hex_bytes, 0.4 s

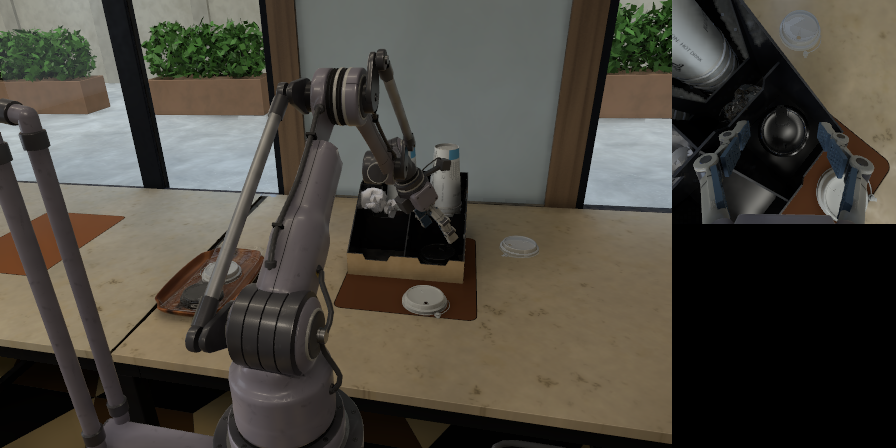R 210 498 1016, 46 86 21, 43 -1 -90, 85. Camera 593, -2 42 91, 100 5 0

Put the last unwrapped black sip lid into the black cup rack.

9458EE4828078418062B5
